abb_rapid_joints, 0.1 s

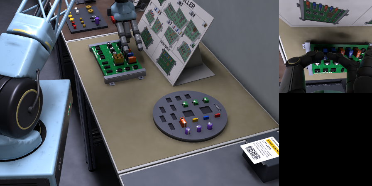R joints -69 58 6 70 -10 57 150, 326 775 62, 2 -8 -100, 30 -95 8, 6, tips 0 -16 158, 30 125 157, 0 13 160, -30 127 155. Torso joints 580. Camera 346 -684 919, 2 79 -62, 100 -3 0
MoveAbsJ [-68.6,58.4,6.3,69.5,-9.7,56.6,150.3], vmax, fine, tool0;
g_MoveTo 5.5;
Set_thumb [0.0,-16.0,158.0];
Set_index [30.3,125.3,156.5];
Set_middle [0.0,12.8,160.3];
Set_ring [-30.3,126.6,155.2];
Set_torso [580.3];

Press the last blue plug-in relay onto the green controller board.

MoveAbsJ [-68.6,58.4,6.3,69.9,-9.8,55.9,150.3], vmax, fine, tool0;
g_MoveTo 0.0;
Set_thumb [0.0,-12.7,156.1];
Set_index [30.3,125.4,156.4];
Set_middle [0.0,8.8,158.1];
Set_ring [-30.3,125.7,155.8];
